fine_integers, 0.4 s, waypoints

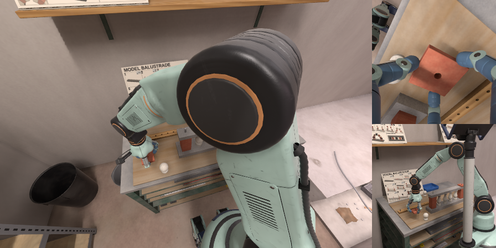R 345 299 95, 1 0 -100, 99 10 1, 57, tips 0 -29 146, 34 20 146, -35 21 146. Base. Head -14 50. Camera 47 191 646, 62 -16 -77, -24 -97 0
34457,29915,9530,21044,23279,80,5701,0,-2924,14560,3422,2022,14606,-3495,2052,14641,0,0,0,-2440,8717

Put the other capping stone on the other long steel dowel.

35538,24178,21895,21866,22567,27,4189,0,-2526,14420,2219,1721,14304,-2297,1750,14337,16,-5,1,-2443,8733
